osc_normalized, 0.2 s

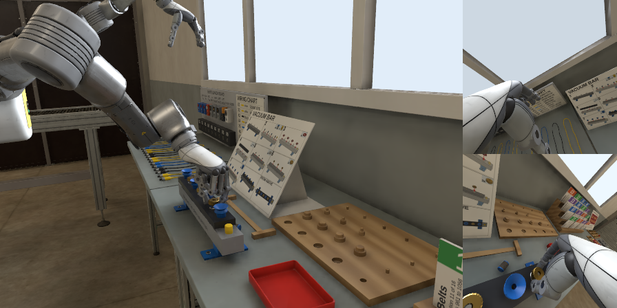R 475 -526 96, -1 -1 -100, 47 -88 0, 12, tips 15 31 134, 17 70 135, 7 48 68, -12 46 60. L 674 -30 506, 0 0 -100, -100 0 0, 104, tips 9 10 133, 25 -112 135, 6 -113 135, -11 -113 131. Camera 85 -1242 415, 51 82 -24, 84 -54 -5

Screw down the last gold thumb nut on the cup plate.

[-0.001, -0.001, 0.000, 0.000, 0.000, 0.000, 0.71, -0.001, -0.030, 0.004, -0.008, 0.031, 0.005, 0.000, 0.000, 0.000, 0.000, 0.000, 0.000, 0.000, 0.001, 0.000, 0.000, 0.000, 0.000, -1.00, 0.000, 0.000, 0.000, 0.000, 0.000, 0.000, 0.000, 0.000, 0.000, 0.000, 0.000, 0.000]
